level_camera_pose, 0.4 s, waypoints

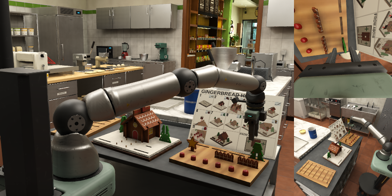R 457 397 1162, 7 99 9, 60 -12 79, 41. Base. Camera 525, 0 20 98, 100 -1 0
R614599540507599509560488579041 B500500500

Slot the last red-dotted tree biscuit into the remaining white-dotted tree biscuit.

R615616542506599509560489579041
